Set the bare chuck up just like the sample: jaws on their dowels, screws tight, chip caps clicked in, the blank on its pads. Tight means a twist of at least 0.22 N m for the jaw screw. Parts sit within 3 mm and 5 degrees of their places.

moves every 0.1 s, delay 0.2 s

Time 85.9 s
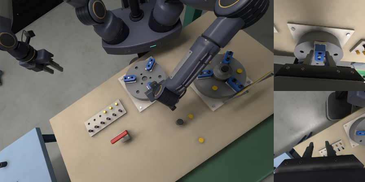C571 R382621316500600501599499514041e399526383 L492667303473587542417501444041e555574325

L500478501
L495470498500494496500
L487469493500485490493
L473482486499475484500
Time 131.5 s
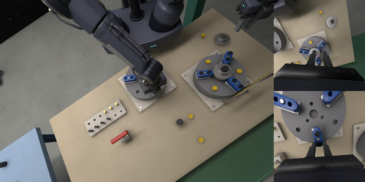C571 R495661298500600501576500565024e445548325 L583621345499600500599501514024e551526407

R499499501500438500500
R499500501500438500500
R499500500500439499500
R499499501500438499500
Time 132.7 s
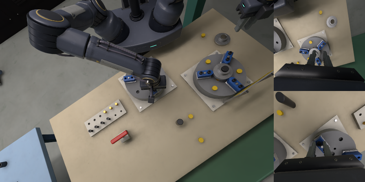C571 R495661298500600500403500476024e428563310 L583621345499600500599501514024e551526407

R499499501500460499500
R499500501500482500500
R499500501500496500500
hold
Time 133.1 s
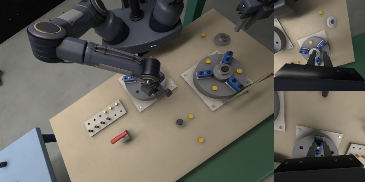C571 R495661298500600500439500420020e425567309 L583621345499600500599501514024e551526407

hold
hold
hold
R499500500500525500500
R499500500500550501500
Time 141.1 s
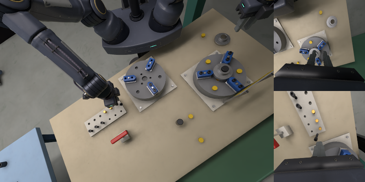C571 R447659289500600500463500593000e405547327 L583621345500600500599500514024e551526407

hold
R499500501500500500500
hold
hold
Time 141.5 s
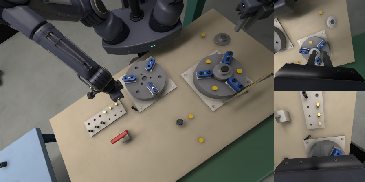C571 R450657292500600500447500585000e405545329 L583621345500600500599501514024e551526407

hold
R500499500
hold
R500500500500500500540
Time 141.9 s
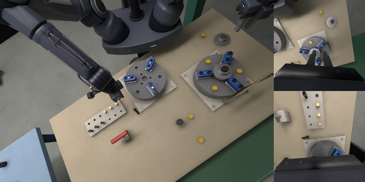C571 R450657292500600500447500585000e405545329 L583621345500600500599501514024e551526407

R504506496500498500540
R509514491500497500540
R515524484500495500540
R518530480500493500540
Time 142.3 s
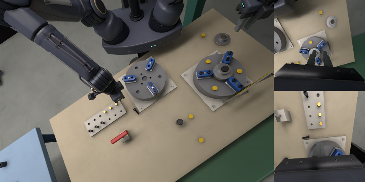C571 R452660290500600500445500583000e407548326 L583621345500600500599500514024e551526407

R520533477500492500540
R520532477499492500539
R518530480499493500500
R516525483500494499500
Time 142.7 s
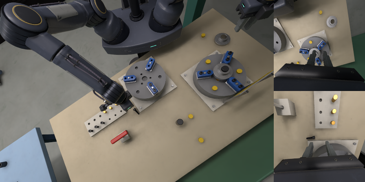C571 R460673281500600500436499577056e414560314 L583621345500600500599500514024e551526407

R511517488500496499500
R507511492499497500500
R503505497
R501501499
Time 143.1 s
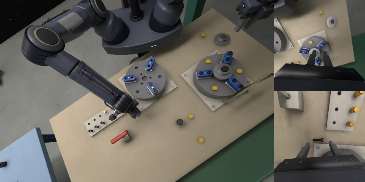C571 R465681275500600500431499573066e419569308 L583621345500600500599500514024e551526407

hold
hold
hold
Re489509497
Re480516495
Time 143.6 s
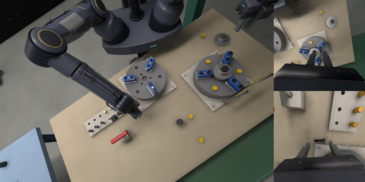C571 R466682275500600500431500572066e419569308 L583621345499600500599501514024e551526407

R499500501e476521494
Re477523495
Re478526495
Re478527496
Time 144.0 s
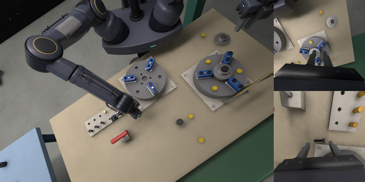C571 R466682275500600500431500572066e410577306 L583621345499600500599501514024e551526407

R499499501500501498500e480523498
R500499501500506492500e481512502
R502499501500510487500
R502499501500511485500
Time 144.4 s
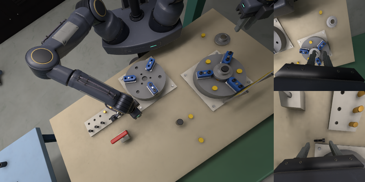C571 R466682275504600500433503574066e402585305 L583621345499600500599501514024e551526407

R502499502500511485500
R502498502499512485500
R502498501499512485500
R501499501500511485500
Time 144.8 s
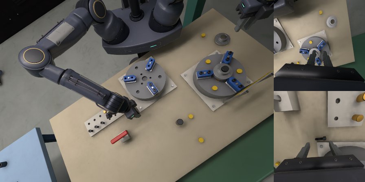C571 R467682275525597497449516584066e391587309 L583621345499600500599501514024e551526407

R501499501500511485500
R502498501499511485500
R502498501499512485500e477513512
R501498501500512485500
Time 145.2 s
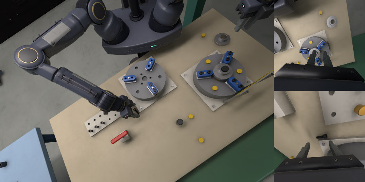C571 R468681275544589491467525591066e382590313 L583621345499600500599501514024e551526407

R501497500500511485500
R501497500500511485500
R500498501500511485500
R500498501499511485500
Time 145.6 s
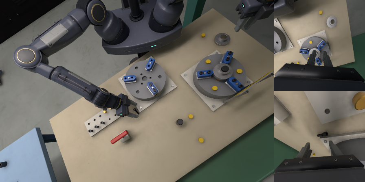C571 R468680275560578482489530595066e373596318 L583621345500600500599501514024e551527407

R500497500499512485500
R501497500500512486500
R500497500500512485500
R500497500499511485500
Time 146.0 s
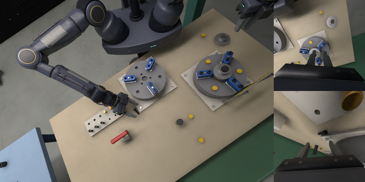C571 R469680275571564471512530595066e367601323 L583621345500600500599500514024e551527407

R499497500499511485500
R499497500499511485500
R499497500500512485500e494517507
R499497500500512485500e497513504
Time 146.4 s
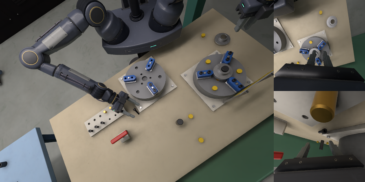C571 R468679275578547458533526591066e363608327 L583621345500600500599500514024e551527407

R499497500500512485500
R498497500499511486500
R497497500499511486500
R497496500499511485500
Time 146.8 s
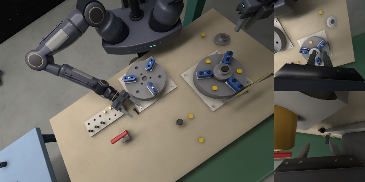C571 R468678274578530445553517583066e361616330 L583621345500600500599501514024e552526406

R500500501500500500500
hold
R503500500
hold
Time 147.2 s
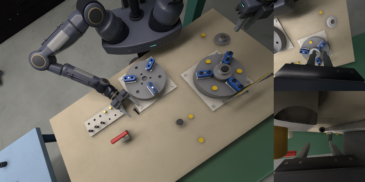C571 R467677274577529443555516582066e361617331 L583621345500600500599500514024e552526406

R500498501499500499500
R500499501
hold
R500496502
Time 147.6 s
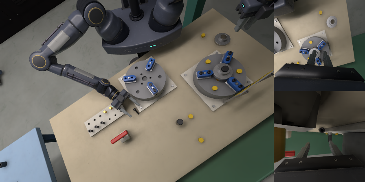C571 R468677274577527442556516581066e361619331 L583621345500600500599500514024e552526406

R500492503
R500486503
R500480501
R500475501
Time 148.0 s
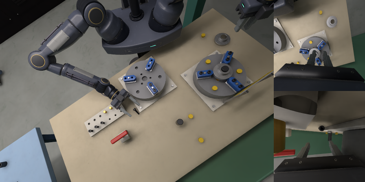C571 R467674275577527442556515581066e360616331 L583621345500600500599500514024e552526406

R500473501
R501479501500497504500
R502487501500493510500
R502492501500489513500
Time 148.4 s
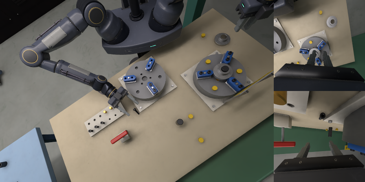C571 R467665275577528443555517582066e360605330 L583621345500600500599500514024e552526406

R502494502501488514500
R501497502501489515500
R502500502500489515500
R502503502500488514500
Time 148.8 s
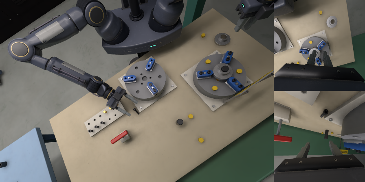C571 R468663275578544456537525590066e363592328 L583621345500600500599500514024e552526406

R500503501500488514500
R499505502500489515500
R500506502500489515500
R501507502501489515500
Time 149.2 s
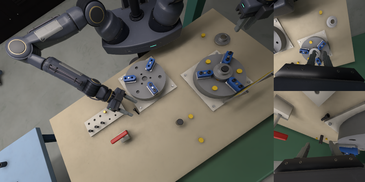C571 R468664275573560468516531594066e364592327 L583621345500600500599500514024e552526406

R500508501501488515500
R500508501500488515500
R500508502500489514500
R499507502500489514500
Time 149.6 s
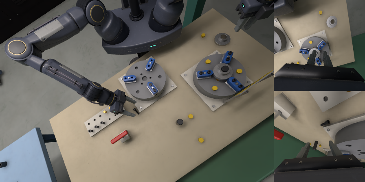C571 R468668275563575480493531595066e370590322 L583621345500600500599500514024e552526406

R499507501500489515500
R499508501500489515500
R499510501500489515500
R498511501501489515500
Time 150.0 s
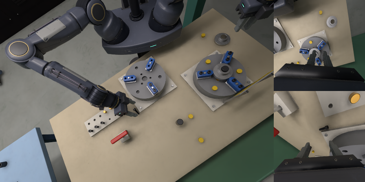C571 R468671276548587489472527592066e378586317 L583621345500600500599500514024e552526406

R498510501501488515500
R498510501500489514500
R498510500500489514500
R498509500500489515500
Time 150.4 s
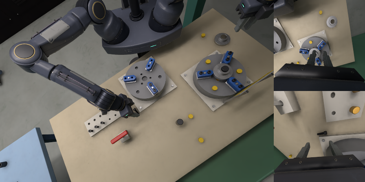C571 R467676275530595496452519586066e388585311 L583621345500600500599500514024e552526407

R498508500500489515500
R498507500500489515500
R497507500500489514500
R498505500500492510500
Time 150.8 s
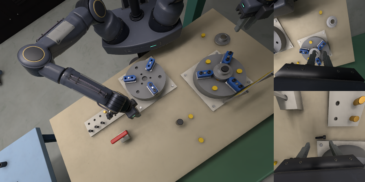C571 R466680275509600500437506577066e399584306 L583621345500600500599500514024e551526407

R499504501500496505500
R499502501
R499501501
hold
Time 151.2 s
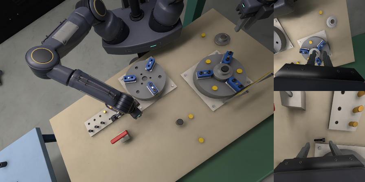C571 R466682275500600500431500572066e404584305 L583621345500600500599500514024e551526407

hold
R499506501
R499514501e500512497
R499518501
R500516501
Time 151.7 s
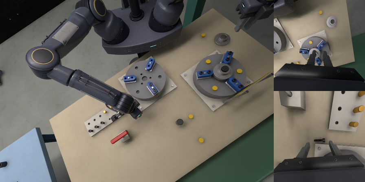C571 R466684275500600500431500572066e404586304 L583621345500600500599501514024e551526407

R500512500
R500508501
hold
hold
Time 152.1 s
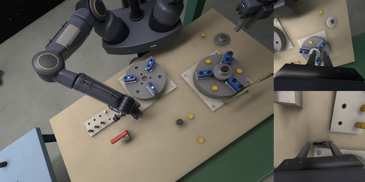C571 R466689275500600500431500572066e405590303 L583621345500600500599501514024e551526407

hold
R500499500500500500460
R500499500500500500460
R500499501500500500460
hold
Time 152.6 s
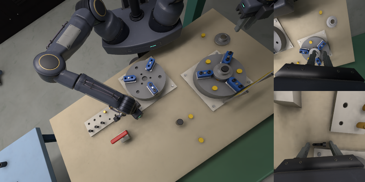C571 R466690275500600500431500572066e405590303 L583621345500600500599501514024e551526407

R499500501
R499500500500500500460
R499500500500500500460
R500500501500500500490
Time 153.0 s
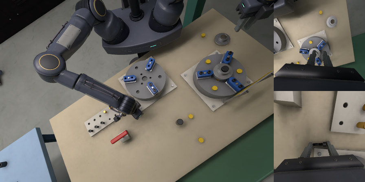C571 R466690275500600500431500572046e405590303 L583621345500600500599501514024e551526407

R500494501500500500490
R500484501500501500490
R503476497499505500500
R509474492500511500500
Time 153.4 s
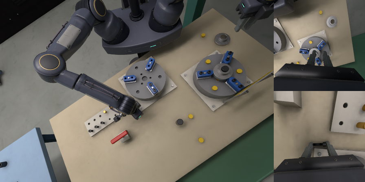C571 R466689275500600500431500572045e405588303 L583621345499600500599501514024e551526407

R515481485500515500500
R521492479500517500500e520507494
R524500477500518500500e526514492
R525502476500519500500e530515492
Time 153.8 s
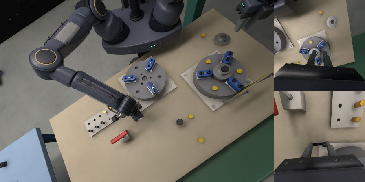C571 R469681271500600500441500581045e408585303 L583621345500600500599500514024e551526407

R524501476500518500500e530514494
R524501476500518500500e532515495
R522506478499518500500e531517496
R518513482499517500500
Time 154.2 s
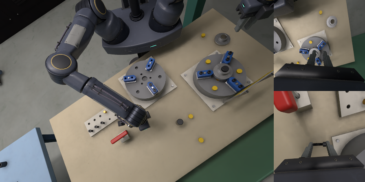C571 R481681260500600501468499595045e423592300 L583621345500600500599500514024e551526407

R512517488499513500500
R505517495500508500500
R500512499
R499506501500501500500
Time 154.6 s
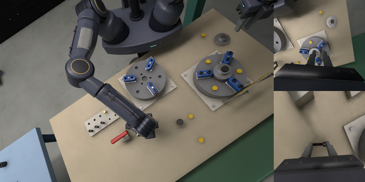C571 R488687253500600500489500599045e432599299 L583621345500600500599501514024e551526407

hold
hold
hold
hold
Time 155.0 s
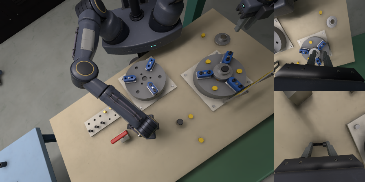C571 R488689253500600501491499600045e432600299 L583621345499600500599501514024e551526407

R499500501
R499501501
R499502501
R499503501
R499503501
R499502501
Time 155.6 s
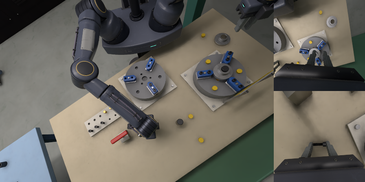C571 R488690253500600501491499600045e432601299 L583621345499600500599501514024e551526407

hold
hold
R499499501
hold
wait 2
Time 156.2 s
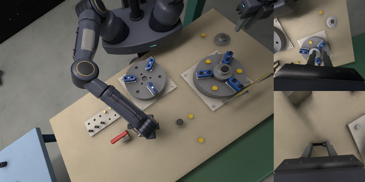C571 R488690253500600501491499600045e432601299 L583621345499600500599501514024e552526406

R500500501500500500510
hold
hold
R499499500
R499495500
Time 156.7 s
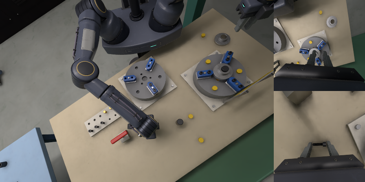C571 R488691253499600501491499600055e433601299 L583621345499600500599501514024e551526407

R499488501
R499481502499498500500
R499478502497494500500
R499481502493486500500
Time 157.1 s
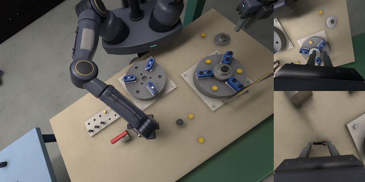C571 R488686253499600500490500599055e432598299 L583621345499600500599501514024e551526407

R499488501487473501500
R499493501483463502480e484481503
R499496503482460505500e487484503
R498497503481460508500
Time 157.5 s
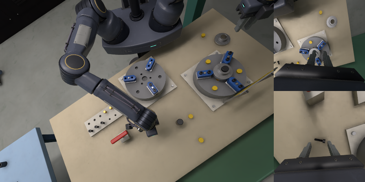C571 R488681253501599484456515588055e427589300 L583621345499600500599501514024e551526407

R499498504480460511500
R499499504481462513500
R499500505481463515500e508486504
R499500504481465517500e510490503
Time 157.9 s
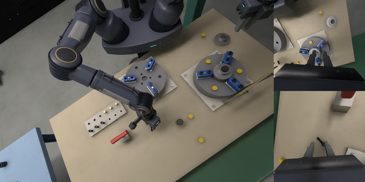C571 R488680254503591459414523545035e426582302 L583621345499600500599501514024e551526407

R499500504480466520500e514493503
R499499503483472518500
R499499502490485510500
R499499501
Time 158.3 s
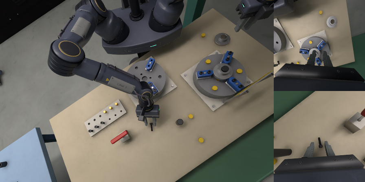C571 R488681256506578438400503495035e431578304 L583621345499600500599501514024e552526407

hold
hold
hold
R499506500
R500513499
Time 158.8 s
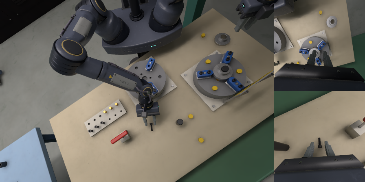C571 R488681256506576436400500491035e432578304 L583621345499600500599501514024e551526407

R499517500
R499516501
R499512501
R500507500
